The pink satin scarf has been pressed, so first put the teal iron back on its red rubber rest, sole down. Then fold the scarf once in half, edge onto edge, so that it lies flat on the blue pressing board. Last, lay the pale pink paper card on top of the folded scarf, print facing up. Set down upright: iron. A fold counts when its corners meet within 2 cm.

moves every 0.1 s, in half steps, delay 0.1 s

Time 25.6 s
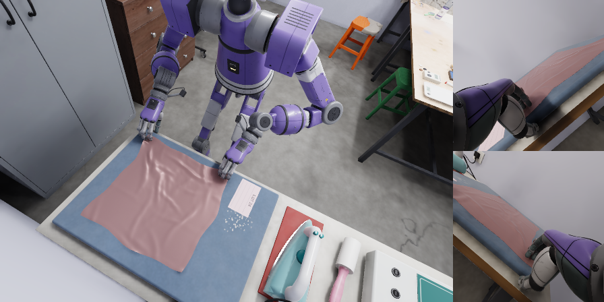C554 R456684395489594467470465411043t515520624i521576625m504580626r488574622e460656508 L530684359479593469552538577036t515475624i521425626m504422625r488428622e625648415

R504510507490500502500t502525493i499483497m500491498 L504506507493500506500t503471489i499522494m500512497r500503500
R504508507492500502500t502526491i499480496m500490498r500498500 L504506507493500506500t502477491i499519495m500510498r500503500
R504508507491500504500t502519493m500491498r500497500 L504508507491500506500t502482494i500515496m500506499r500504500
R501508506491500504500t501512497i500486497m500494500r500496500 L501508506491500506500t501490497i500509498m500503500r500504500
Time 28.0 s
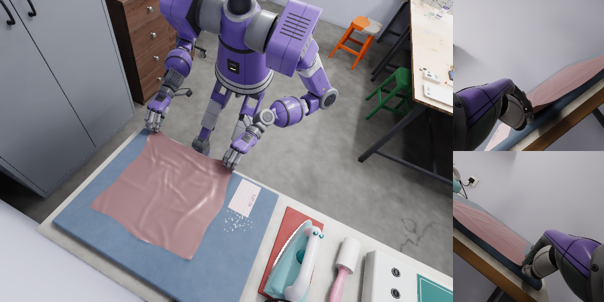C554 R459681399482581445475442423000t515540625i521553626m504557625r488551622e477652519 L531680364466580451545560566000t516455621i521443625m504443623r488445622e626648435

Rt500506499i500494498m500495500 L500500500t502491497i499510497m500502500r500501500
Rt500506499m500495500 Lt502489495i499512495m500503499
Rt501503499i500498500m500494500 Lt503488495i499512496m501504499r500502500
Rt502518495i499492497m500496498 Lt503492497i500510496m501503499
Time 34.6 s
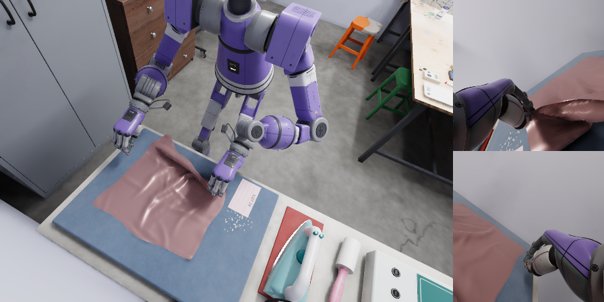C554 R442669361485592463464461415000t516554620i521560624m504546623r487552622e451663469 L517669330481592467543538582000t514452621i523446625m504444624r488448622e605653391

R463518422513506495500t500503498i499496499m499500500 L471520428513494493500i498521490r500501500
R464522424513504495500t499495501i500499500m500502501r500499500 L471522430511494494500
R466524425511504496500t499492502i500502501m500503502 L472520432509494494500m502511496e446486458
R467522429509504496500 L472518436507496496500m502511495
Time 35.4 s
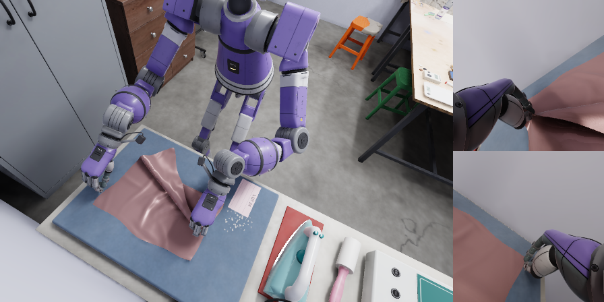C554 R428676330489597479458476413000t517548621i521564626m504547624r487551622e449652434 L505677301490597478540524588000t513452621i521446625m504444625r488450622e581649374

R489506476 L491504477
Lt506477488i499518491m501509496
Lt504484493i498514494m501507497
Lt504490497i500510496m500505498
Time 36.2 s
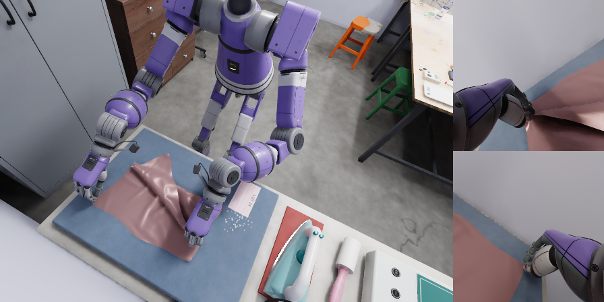C554 R426677326489597478458475413000t516546623i521561626m504548625r487551622e449651431 L503677297490597478540524588000t513453622i521446626m503443626r488450622e579649373

Rt498493501i500494500m500506501r500504500 Li499512495
R510496508502504498500t498487500i500502500m500511500r501508499
R523486520505506497500t498484500i500509500m500515500r501511500
R542474534509510494500t499483500i500515500m500516500r500513500e506510509
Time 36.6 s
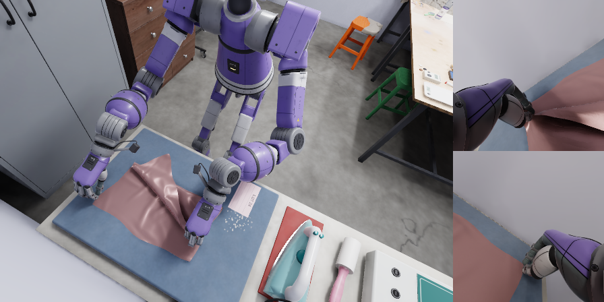C554 R427677327490597479456477413006t514536624i521558626m504557625r488557621e450652432 L503677297490597478540524588000t513453622i521446625m503443626r488451622e579649373

R559466547512512491500t500485500i500514500m500515500r500515500
R571466557514514489500e514512509
R578472559514514489500r500507500e506508509
R581480565516516490500t501499500e510510508
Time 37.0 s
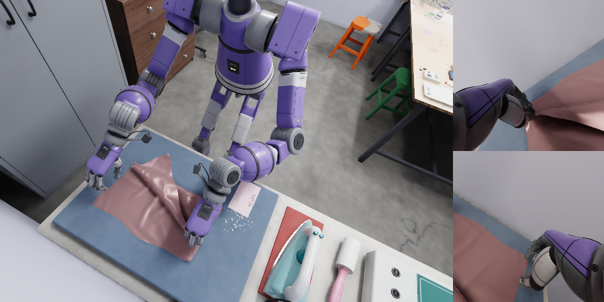C554 R437671336493599486449485416037t514520624i521573626m504573625r488572621e452654434 L503677297490597478540524588000t513453622i521446625m503443626r488451622e579649373

R581494567516516490500i500501500e514512509
R583500566516514488500e510510510
R581508567514514491500e515514511
R581514567514514491500e512512510
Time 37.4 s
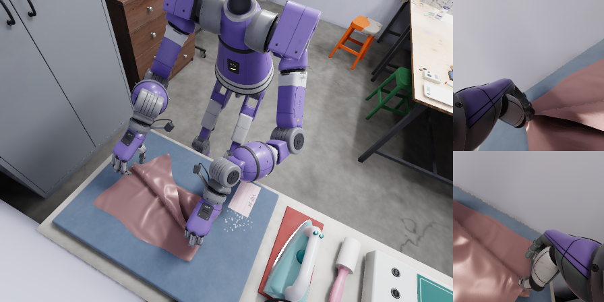C554 R456669351500600497438498421040t515519624i521574626m504574625r488575621e454657437 L504677297490597478540524588000t513453622i521446625m503443626r488451622e579649373

R583516566514512491500e516512509
R573522558512510491500e508508511
R557532547511508492500e505508513
R535540530507506494500e503508516
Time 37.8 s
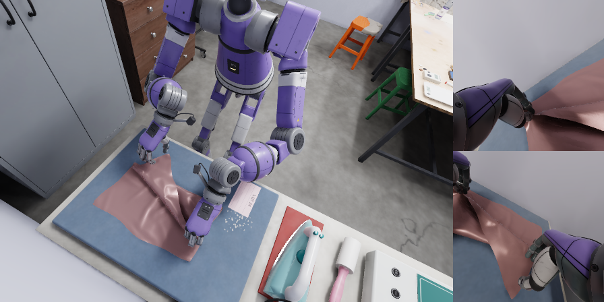C554 R470672363505600504433506426040t515519624i521574626m504574625r488575621e456659439 L503677297490597478540524588000t513453622i521446625m503443626r488451622e579649373

R517544513
R505540503 L507494513498500500500
R500530500 L515484534496502501500
R500516500 L523478552495502503500
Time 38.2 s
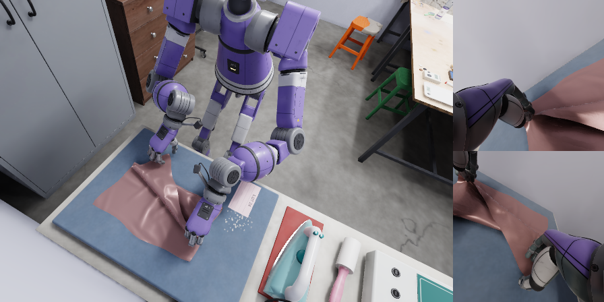C554 R475680367507599507431510428040t515519624i521574626m504574625r488575621e457661443 L504677298490597477540525588000t513453622i521446625m503443626r488451622e580649373

R500512502502500500500 L526474564493502504500t504488495m501507497
R498512509504496499500 L529476572493502506500t505484493i498514494m501508496
R491510516504492499500 L530478573491504506500t505481491i498517493m501509496e563508538
R485510526504490499500m500501501 L533484579485506507500t506477488i499519492m501510495
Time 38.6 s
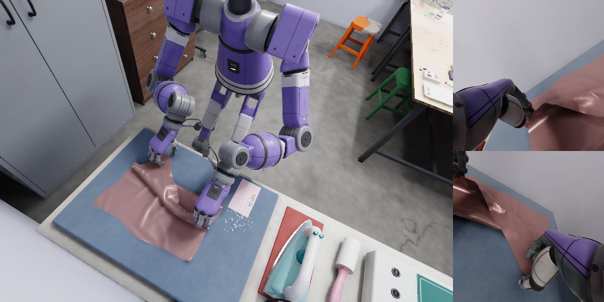C554 R474681367507600506431509428039t515519624i521573625m504574625r488575621e457661444 L509672310486595473540531586000t513453622i521446625m504443626r488451622e590652379

R480510531504488499500 L534488583482508510500t507474485i500522490m501511494
R477510535504484499500 L534496585480508512500t509470482i502524488m501513493
R475512536504482499500i499501500 L534500587478508513500
R473512538504482499500i498501500 L532504585478508513500
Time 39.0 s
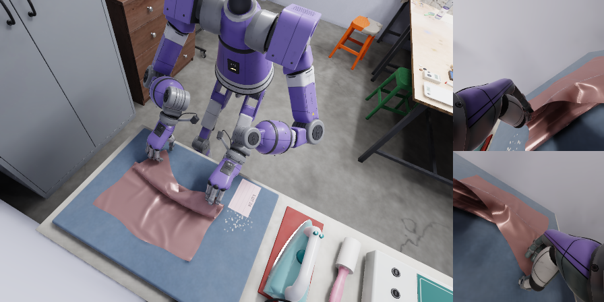C554 R471681372506600506438509422040t515519624i522574625m504574625r488575621e452661450 L516669327478590462542544580000t511452621i520447625m503443626r488451622e605654392

R472510541504482499500 L531510579480508510500e564496589
R470510543504482501500 L530514573482508510500
R470510541504480501500i499500501m499501501 L526520568483506508500
R472510541504480499500 L526526566486504509500
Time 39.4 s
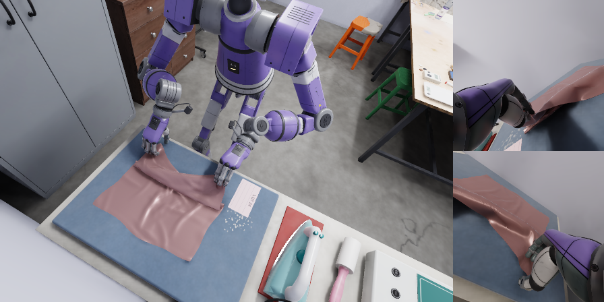C554 R465681379505600507451508413040t515519624i521575625m504574625r488575621e443658462 L523670344468581450542559569000t510452621i520448625m502443626r488451622e619653416

R474512540506482499500 L523528563486504509500
R473512538506484499500i499498500m499500500e465474546 L522528555487504507500
R475512536506486499500 L518524545489504504500
R476512532506486499500i499496500 L512516530e495494562
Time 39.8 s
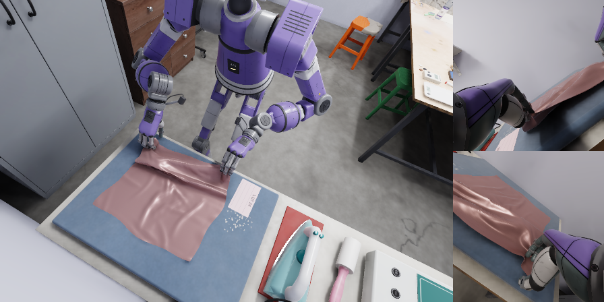C554 R461681385504600507461508408042t515519624i521577626m504575626r488575621e438655469 L527674355463574444541567562000t510452621i520448625m502443626r488451622e621653433

R479512529504488499500 L505508513498502500500e499496527
R486512521m500499500 Le500498502
R490512512506498501500i499496499
Rm501499499
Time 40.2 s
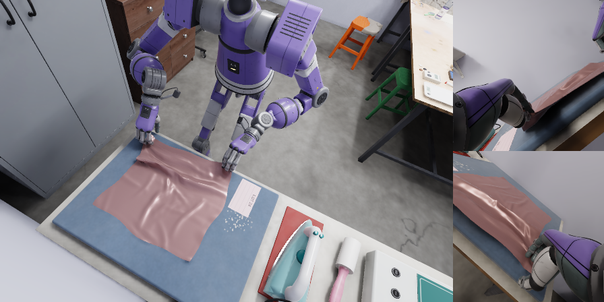C554 R458681390504600507469508405041t515519624i521576626m503575626r488575621e433651476 L528676359461572443541569559000t510452621i520448625m502443626r488451622e620652442

Ri499495499
R497512507i499497500m501500500
R501514514498502502500
R504516522489502506500
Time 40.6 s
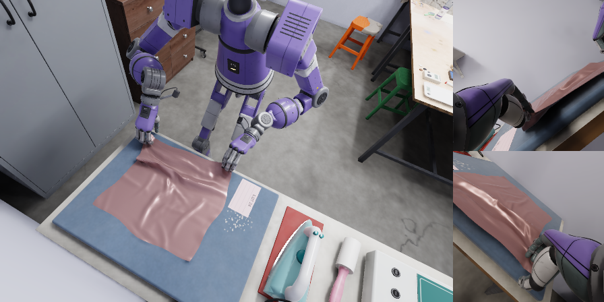C554 R457681390504600508469509405040t515519624i521575625m504574625r488575621e433651476 L528676359461572443541569559000t510452621i520448625m502443626r488451622e620652441

R505518525479500508500
R505520523473500510500m499500500
R504520520472502512500i499494499
R503520516472502512500i499494499m499498500
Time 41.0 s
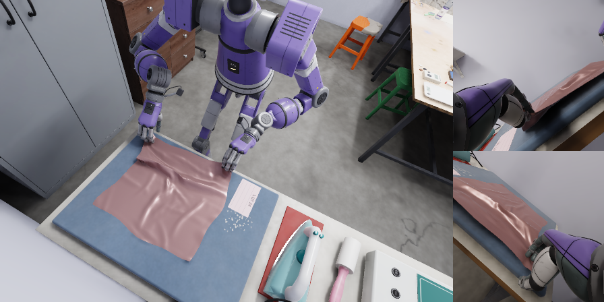C554 R458682393497599489469489405042t515519624i521576626m504577625r488575621e435649491 L528676359461572443541569559000t510452621i520448625m502443626r488451622e620652441

R503520514471500510500m500496500
R500520512469500510500m500499500r500499500
R502518512477500509500t501502500i500498500r500496500
R504514511485502505500t501511498i500494499m500496499
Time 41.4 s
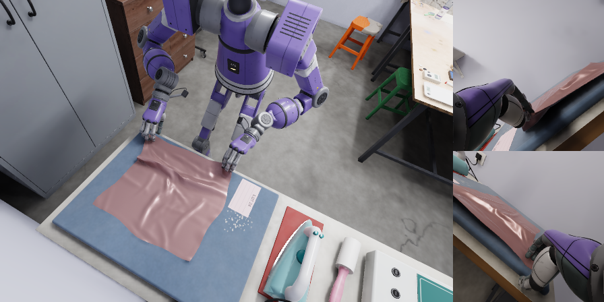C554 R459684394490594467471465411042t515519624i521575625m504579625r488574621e441648503 L528676359461572443541569559000t510452621i520448625m502443626r488451622e620652441

R504510509491502504500t502522495i500487497m500492498e515500521
R502508508493502504500t503530490i499480495m500489497r500499500e512498518
R502508508493500504500t502522492m500490498r500498500e516500519
R502508508491500504500t501514495i500486497m500493499r500497500e525502523
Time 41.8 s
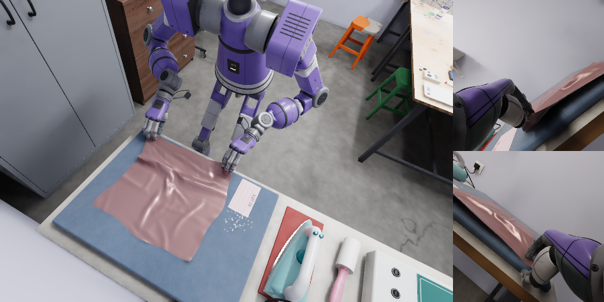C554 R459685395487590459472457414021t516535621i521570624m504572623r488571621e445648507 L528676359461572443541569559000t510452621i520448625m502443626r488451622e620652441

R501508506489502504500t501508498i500490498m500496500r500496500e530504524
R502508508487502505500t500502500i500493499m500498500r500496500e534504526
R502508508485500505500t500497502i500496500m500499501r500496500
R502508508483500506500t500496502i500497501m500500501
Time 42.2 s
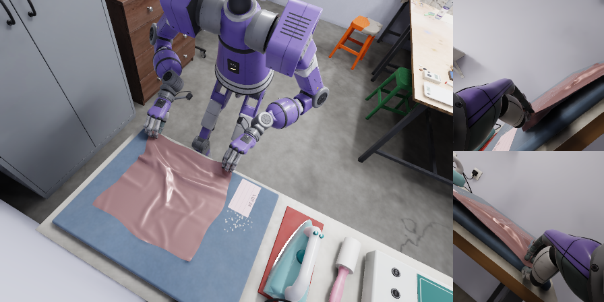C554 R460685396484586452473449418016t516537621i521567624m504569624r488567621e450649511 L528676359461572443541569560000t510452621i520448625m502443626r488451622e620652441

R503508505487500505500i500496500r500498500
Rt500501500i500495499m500498500r500498500 Lt509475486i499519491m502512494
Rt500501500 Lt508482491i499515493m502510495
Lt507489496i500510496m502507497
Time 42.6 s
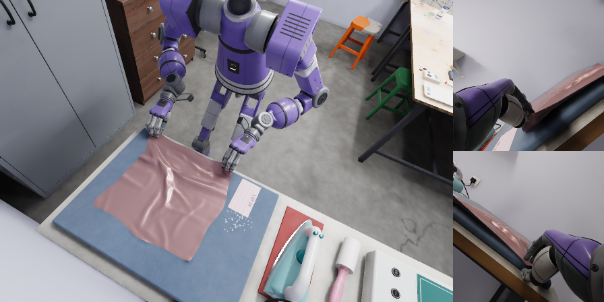C554 R460685397482581444475441423019t516534623i521567625m504569625r488564621e457650515 L528676359461572443541569560000t510452621i521448625m503443626r488451622e620652441

Rm500498500r500499500 Lt507490496
Li502510496
hold
Rt500501500i499495500m500498500r500499500
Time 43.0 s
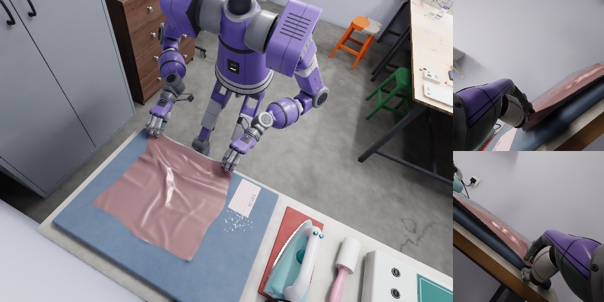C554 R460685397482581444475441423017t516535623i521566625m504568625r488563622e457650515 L528676359461572443541569560000t511453621i521448625m504443626r488451622e620652441

Rt500502499i499494499m500497499
R498506502t500501500i499495499m500498500r500499500
Ri500495499m500498500r500498500
Rm500498500
hold
Rt500501500i500494499m500497500
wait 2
Rt499494502i500498500m500496500r500503500
Ri499498500m500495500r500504500
Rr500503500
Ri499497499m500494499
